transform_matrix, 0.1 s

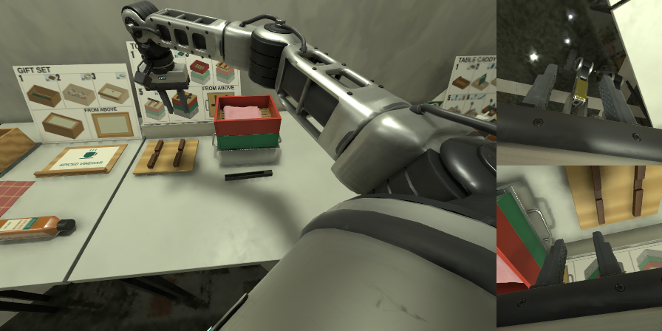R 616 -197 210, 12 -9 -99, 58 82 0, 35. L 330 266 232, 0 0 -100, 23 -97 0, 55. Base. Head -40 46. Camera 102 -51 457, 53 -45 -72, -64 -77 0
right matrix: -0.808 0.577 0.122 0.616 0.570 0.817 -0.088 -0.197 -0.151 -0.002 -0.989 0.210; gripper: 0.035
left matrix: 0.974 0.227 0.001 0.330 0.227 -0.974 -0.003 0.266 0.001 0.003 -1.000 0.232; gripper: 0.055
base: 0.000 0.000 0.000
head: -0.699 0.800

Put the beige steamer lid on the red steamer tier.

right matrix: -0.805 0.574 0.152 0.623 0.564 0.819 -0.106 -0.175 -0.185 0.000 -0.983 0.188
left matrix: 0.974 0.226 0.001 0.330 0.226 -0.974 -0.003 0.265 0.001 0.003 -1.000 0.232
